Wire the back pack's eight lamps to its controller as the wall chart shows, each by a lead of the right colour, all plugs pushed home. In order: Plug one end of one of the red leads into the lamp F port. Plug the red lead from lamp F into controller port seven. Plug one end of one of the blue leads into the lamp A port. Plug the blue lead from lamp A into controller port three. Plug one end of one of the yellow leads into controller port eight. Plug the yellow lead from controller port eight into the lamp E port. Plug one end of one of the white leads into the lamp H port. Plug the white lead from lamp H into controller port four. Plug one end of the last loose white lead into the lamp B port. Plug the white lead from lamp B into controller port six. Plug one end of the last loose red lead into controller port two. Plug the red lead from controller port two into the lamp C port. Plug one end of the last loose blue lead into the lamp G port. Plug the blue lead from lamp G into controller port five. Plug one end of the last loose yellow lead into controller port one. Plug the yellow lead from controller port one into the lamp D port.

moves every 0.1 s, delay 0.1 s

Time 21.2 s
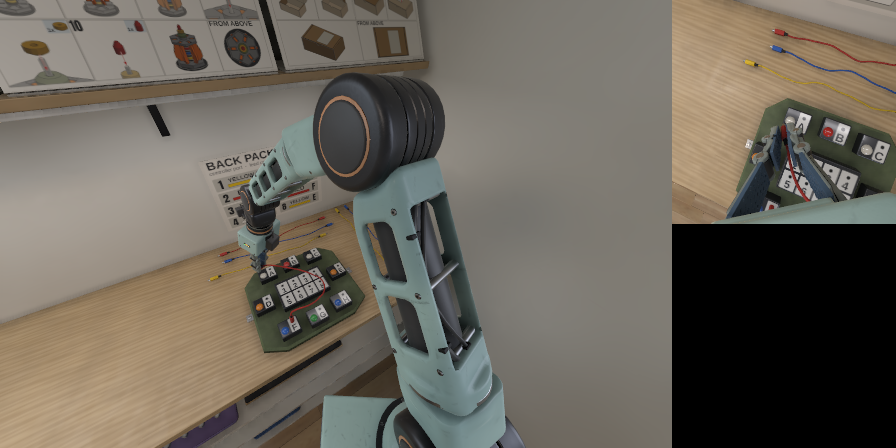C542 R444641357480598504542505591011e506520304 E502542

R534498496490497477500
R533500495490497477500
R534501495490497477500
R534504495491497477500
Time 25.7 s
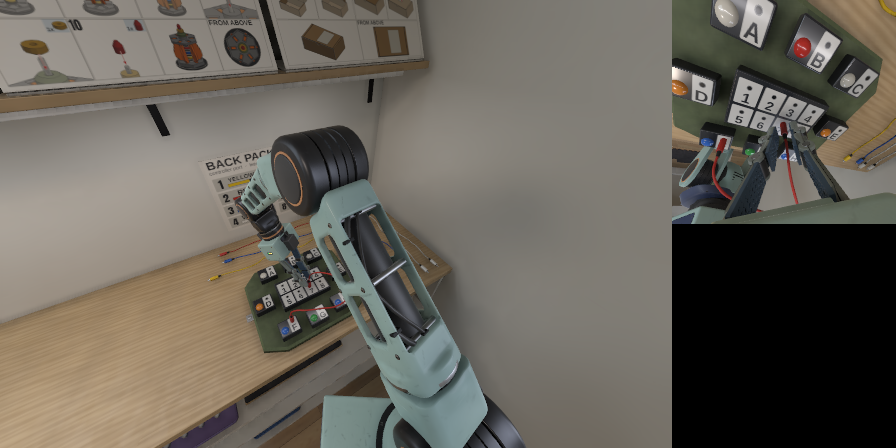C542 R476647352536592484535503594021e495530310 E502542

R492452507499493507500
R497450507498489509500
R501450507498487511500
R504455506498485512500
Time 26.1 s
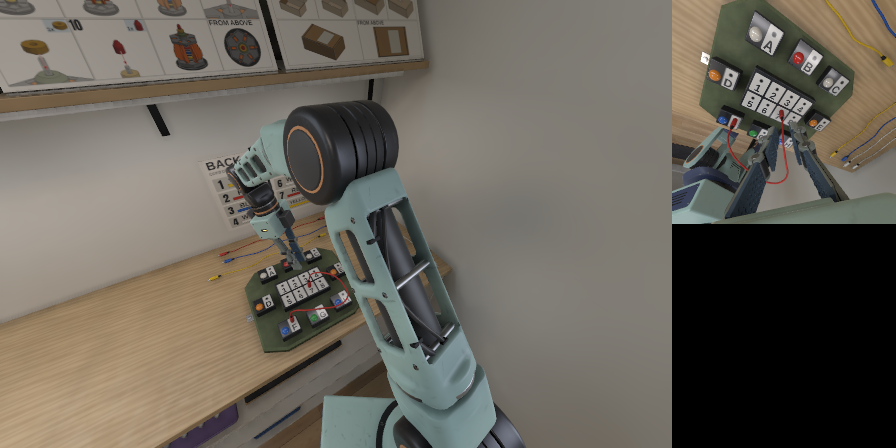C542 R473624356525596487519508598021e504520304 E502542

R508461506497483513500
R513469505496481513500
R517476505497481512500
R520483506497481511500
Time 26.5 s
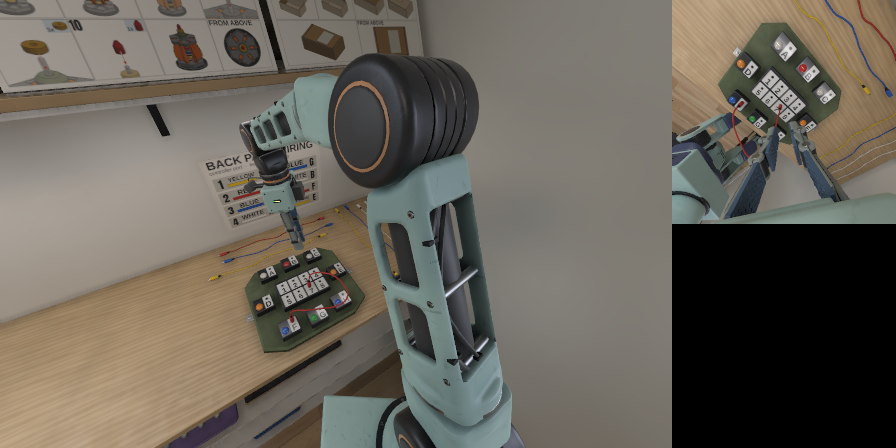C542 R478610359509599488489513599021e516513297 E502542

R522489507496481510500
R525493509496480510500
R527496509496479510500
R529501509496479509500e520502509
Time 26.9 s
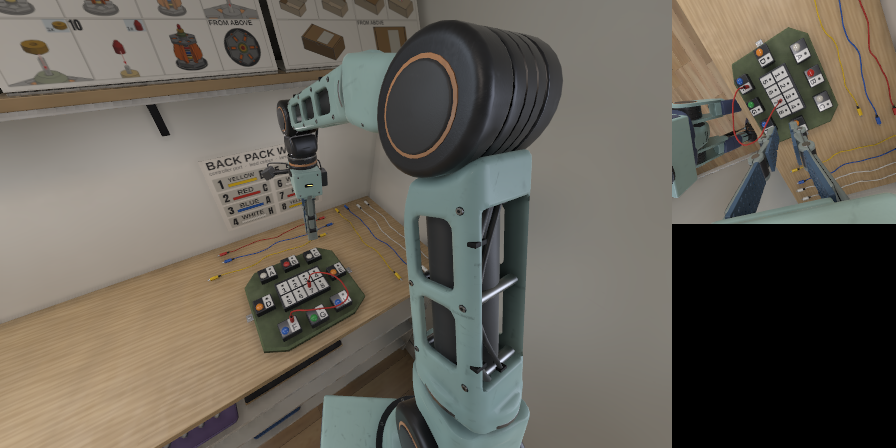C542 R488607362499599485463514592021e525511296 E502542

R530505510496479508500
R530508512495479507500
R531510512495478507500
R532512512495478506500
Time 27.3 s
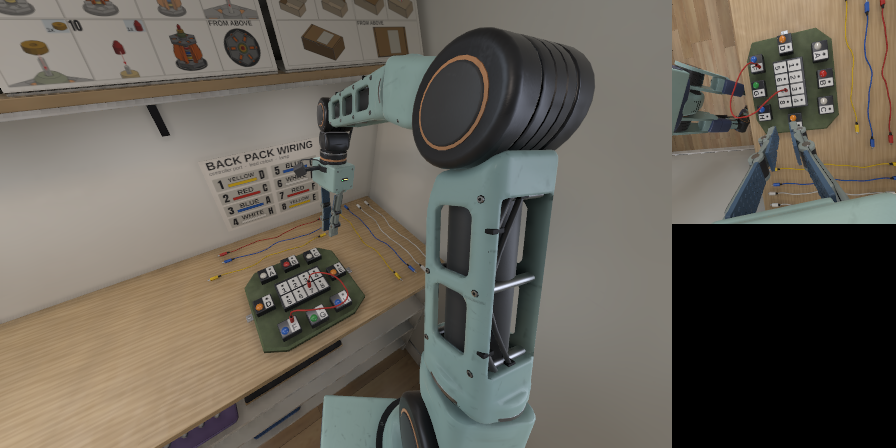C542 R500609367493597477434513574021e532514303 E502542

R532513512495478506500
R531514513495478505500
R532516513495478505500
R533517513495478504500
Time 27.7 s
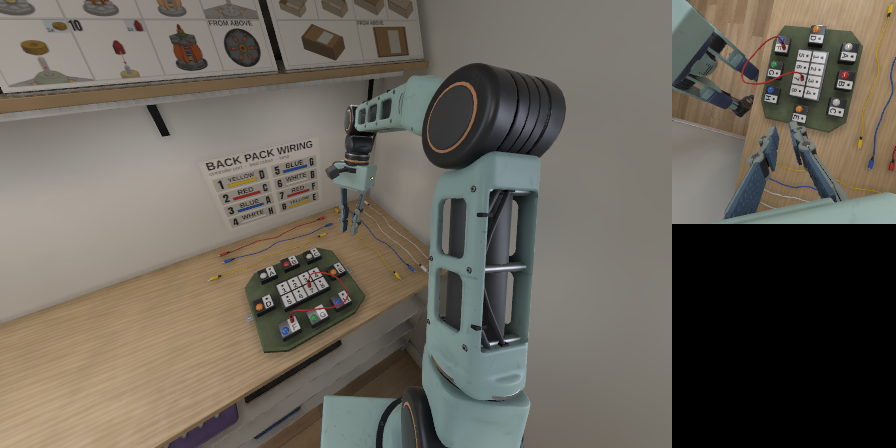C542 R516616373494594466410510543021e539522313 E502542

R533518514494477503500
R533520514494477503500
R533521513494478503500
R533521512494478502500
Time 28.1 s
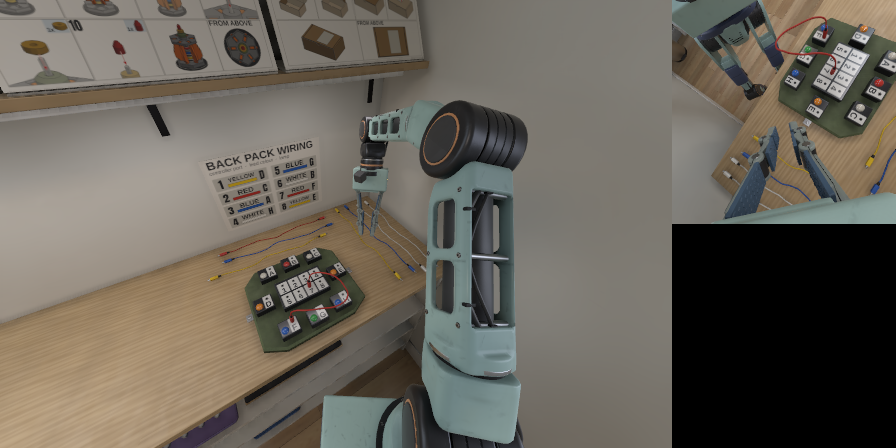C542 R531624379502590457401507510021e543534325 E502542

R533523513494477501500
R533525514494476500500
R533526513494476500500
R533529512494477500500
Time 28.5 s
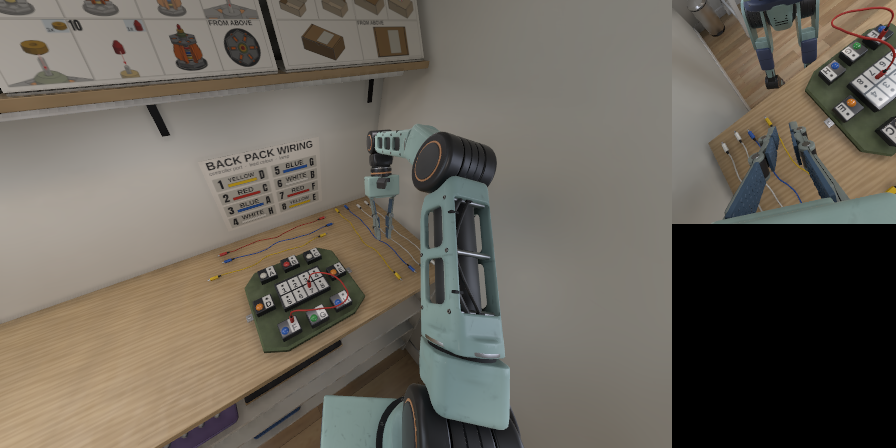C542 R545635385516586451403504475021e544547334 E502542

R532531511494478499500
R530533509495480498500
R526533507496482498500
R521531504497486498500
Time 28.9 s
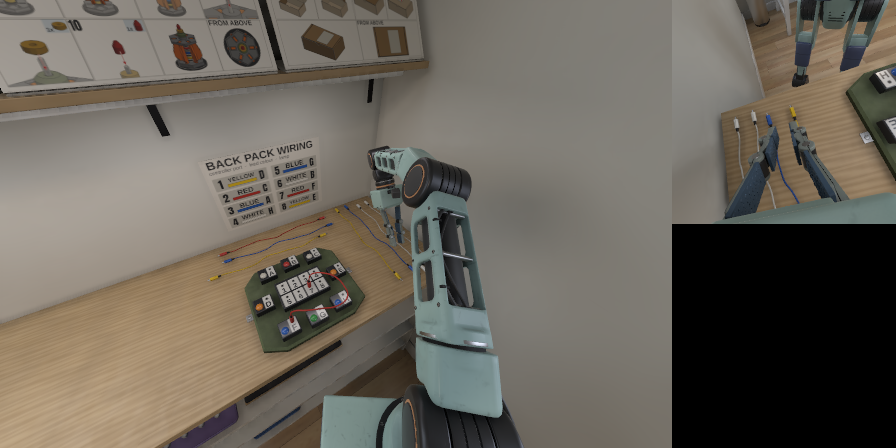C542 R557647389530582451413502450021e544560340 E502542

R515527501498491499500
R508519500500495499500
R504511499e506502500
R501504499e504500500
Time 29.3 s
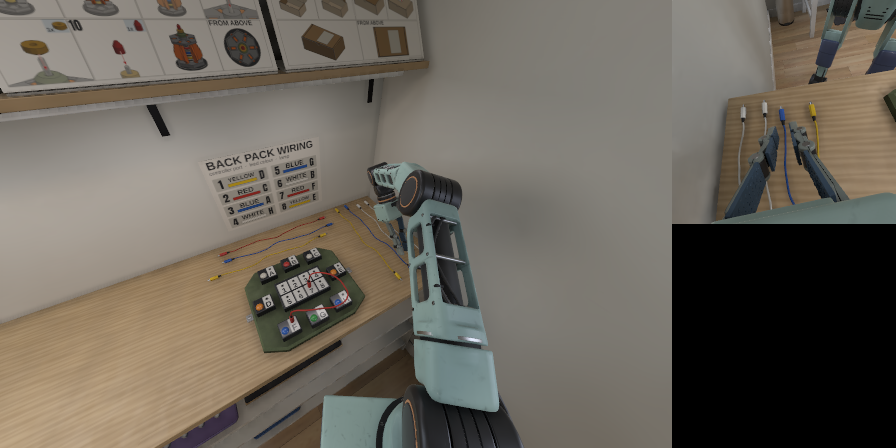C542 R563657389537580453420501440021e545564341 E502542

R501501500500500500500
hold
hold
R502502497499500499500
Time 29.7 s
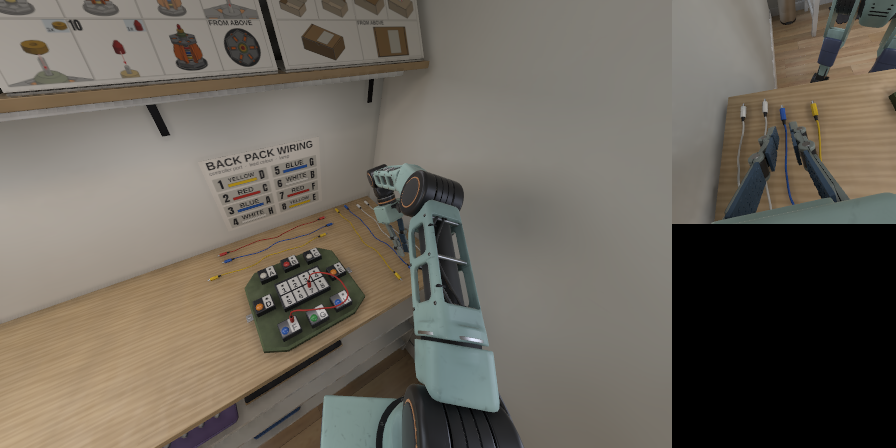C542 R563658389537580453420501440021e545564341 E502542

R504504493497500498500
R507508489493500495500
R510511486491499493500
R510513486491499494500
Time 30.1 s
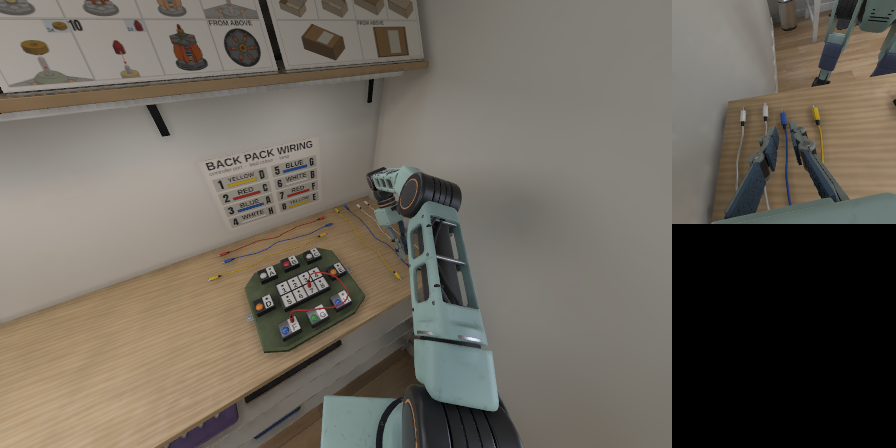C542 R565660385541574447420501439021e544569343 E502542

R509512487493499494500
R506512491495500496500
R503511495
R503508497499500499500
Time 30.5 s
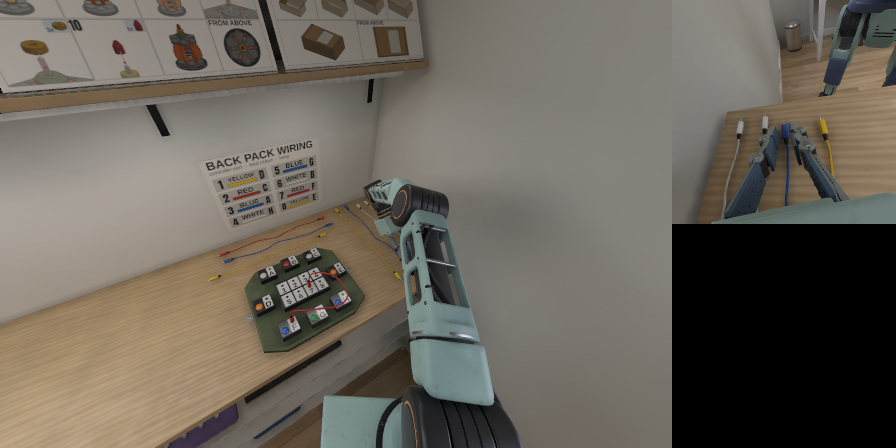C542 R569665380546566441421501439021e543575344 E502542

R502505499
R500503500
hold
R500500500500500500479
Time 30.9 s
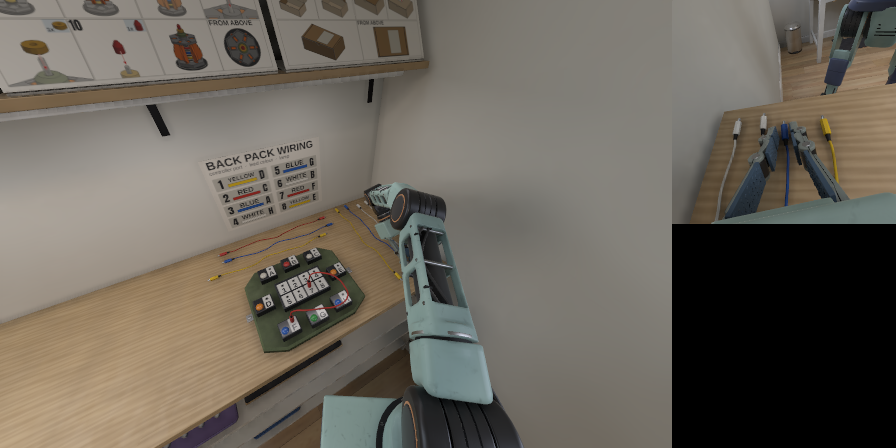C542 R569667380547565441421501439021e543576345 E502542

hold
hold
hold
hold
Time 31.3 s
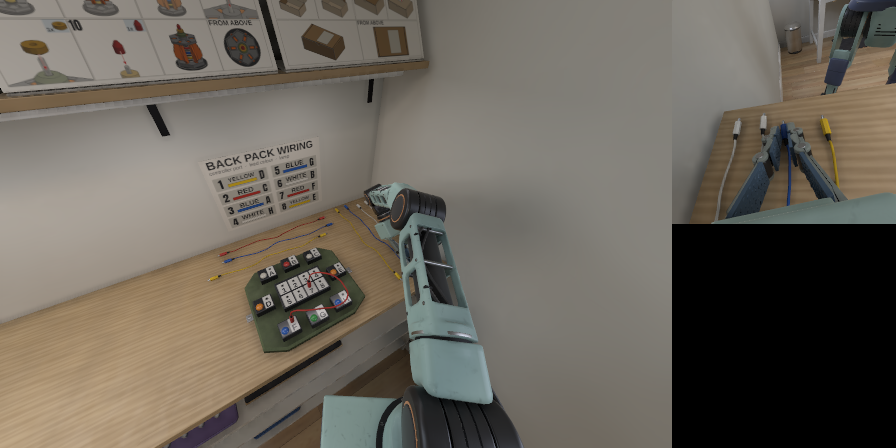C542 R569667380547565441421501439011e543576345 E502542

hold
hold
hold
R500495500
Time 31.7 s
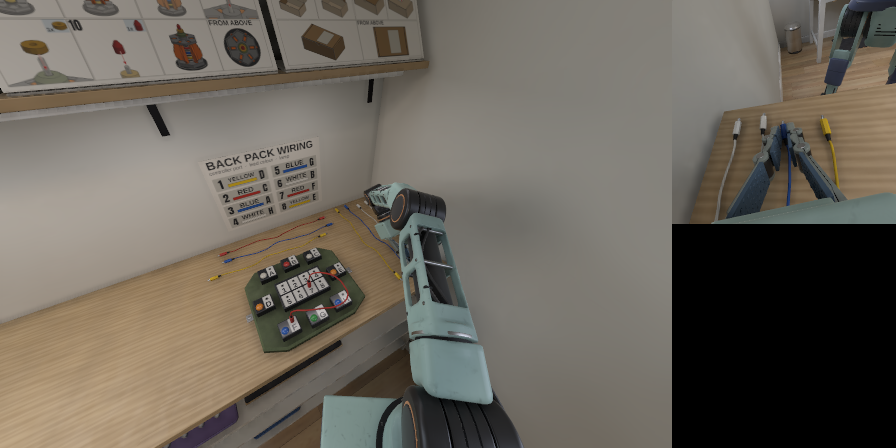C542 R569667380547565441421501439011e543576345 E502542

R498489500501499501500
R492479500502498502500
R484471501504496504500
R472468501507492507500
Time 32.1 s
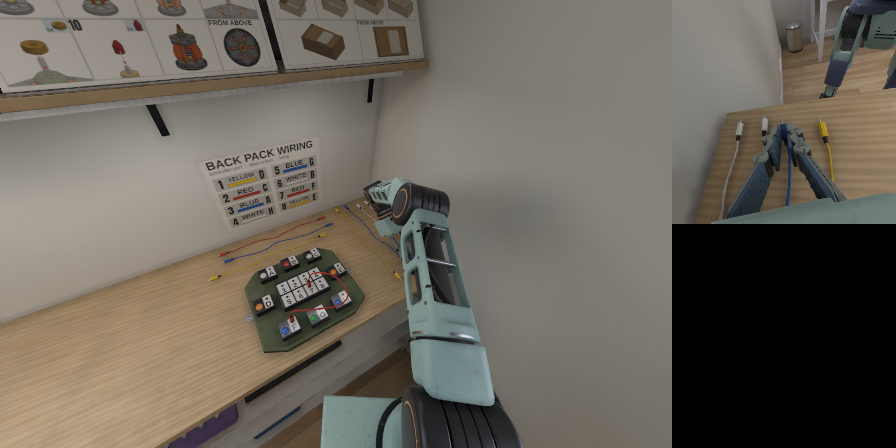C542 R567661380547568443423501437011e542565342 E502542

R461469501510489509500
R453471501512487511500e497446475
R449476502512486513500
R449481502511486515500
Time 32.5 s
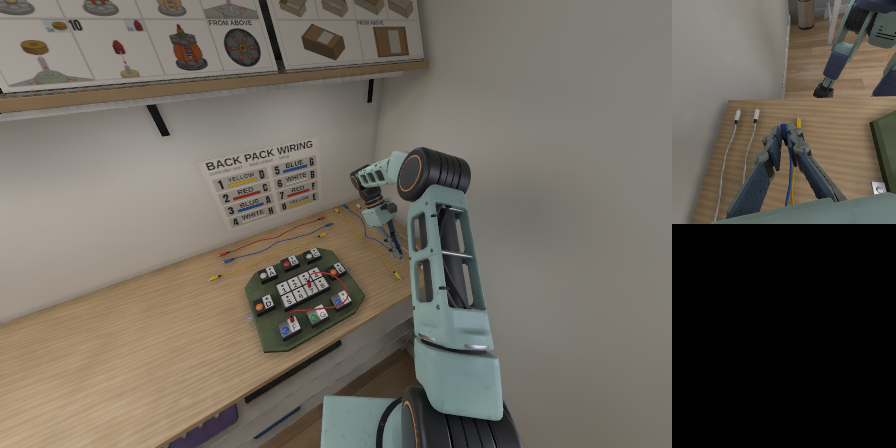C542 R549648381545582464435502424011e540542332 E502542

R448484503510486516500
R448485503509485517500
R449486503509485517500
R449488504508485517500
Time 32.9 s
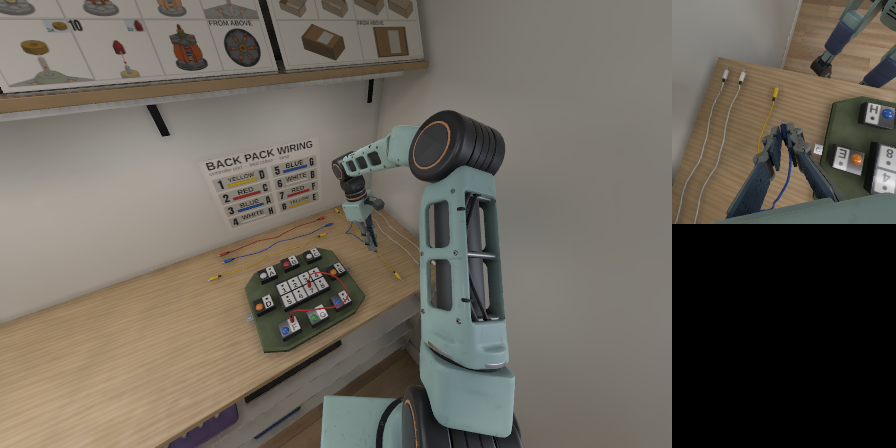C542 R522641384528595489456502410011e540529321 E502542

R449489504507485518500e510489488
R449491504506485519500
R450492503505485519500
R450493502504484519500
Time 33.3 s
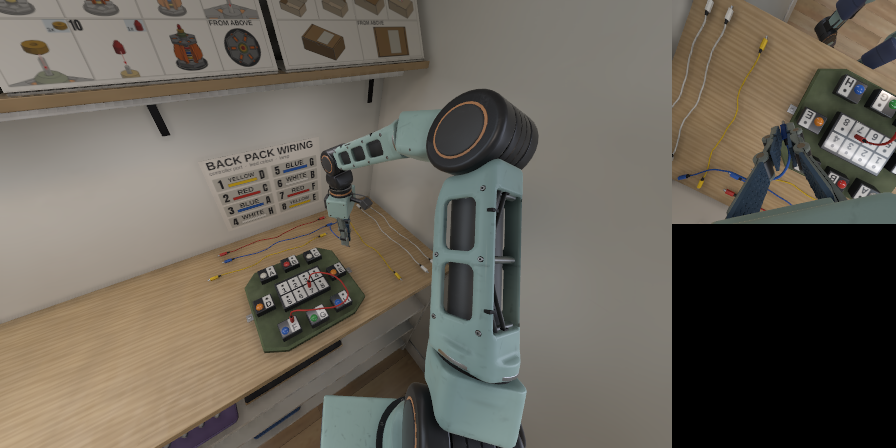C542 R499636385502600502477502403011e544526317 E502542

R449494501503484519500
R449496500502485520500
R450498497501485520500
R450501494500485520500e519525518
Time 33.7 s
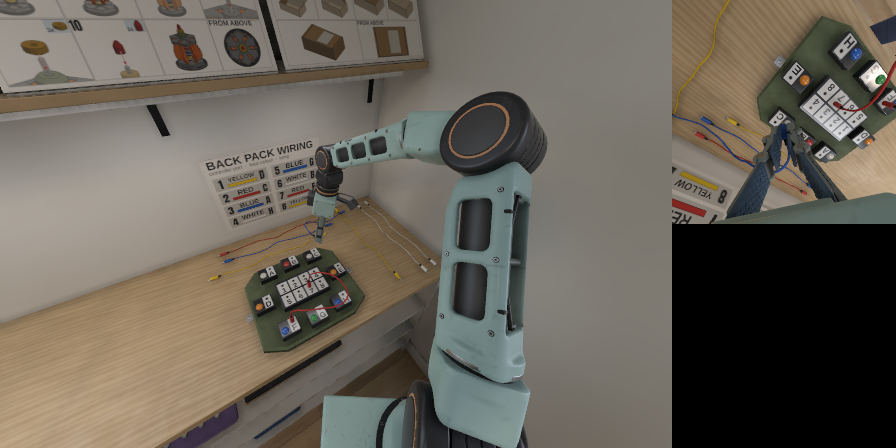C542 R478634385478597503497503400011e549530321 E502542

R450504490499485520500
R452508486498486520500
R455512482497486519500
R462518482497488516500
